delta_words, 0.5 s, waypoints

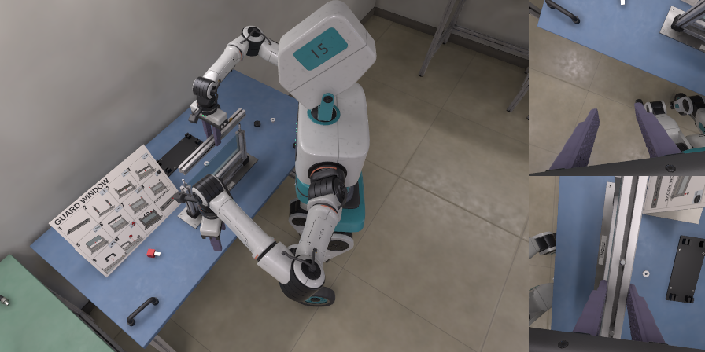R -202 1079 921, 0 100 1, -81 -1 58, 30. L -144 1014 486, 0 100 0, 9 0 100, 56. Base. Camera 2116, -1 82 57, 100 1 0

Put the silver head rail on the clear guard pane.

R left 3 up 7 near 35 tipaway 0 close 30 L right 0 tipaway 0 B500500500
